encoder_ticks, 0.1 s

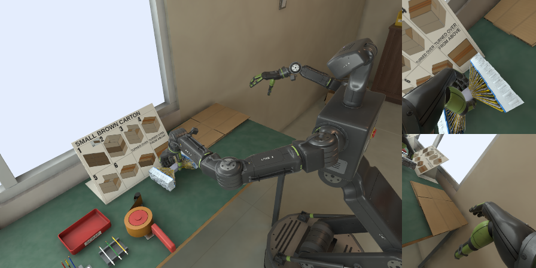R joints 29 63 -14 98 91 -48 -25, 553 -334 168, 40 26 -88, 73 48 48, 96, tips 15 -12 123, 21 106 124, 4 106 125, -13 107 122, -28 104 102. L joints 77 48 -77 66 76 -63 11, 614 353 58, -18 2 -98, -98 12 18, 28, tips 15 -25 124, 21 -68 125, 4 -68 125, -12 -68 121, -27 -78 109. Torso joints 323. Base. Camera -116 1032 942, 52 -62 -58, -79 -61 -6
2383,2762,1884,3160,3089,1505,1766,96,15,-12,123,21,106,124,4,106,125,-13,107,122,-28,104,102,2926,2600,1173,2803,2914,1329,2172,28,15,-25,124,21,-68,125,4,-68,125,-12,-68,121,-27,-78,109,323,0,0,2048

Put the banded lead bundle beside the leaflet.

2381,2763,1885,3160,3090,1505,1766,96,15,-12,123,21,106,124,4,106,125,-13,107,122,-28,104,102,2908,2574,1179,2733,2921,1359,2123,13,16,-52,115,20,-50,119,4,-60,122,-13,-66,121,-28,-77,109,323,0,0,2048
